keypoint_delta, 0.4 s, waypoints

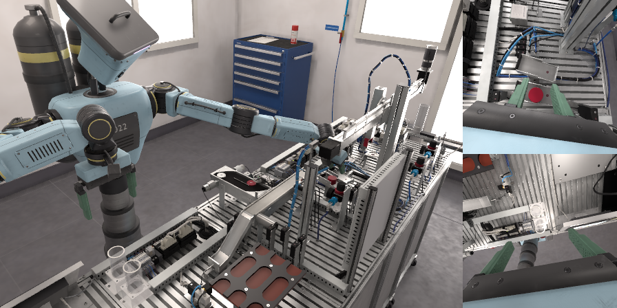R -285 506 671, 0 100 0, -67 0 -74, 110. L 430 698 1168, 43 84 34, 62 1 -79, 44. Camera 836, 1 48 88, 100 -1 0

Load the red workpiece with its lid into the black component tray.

R500500500 L492508495
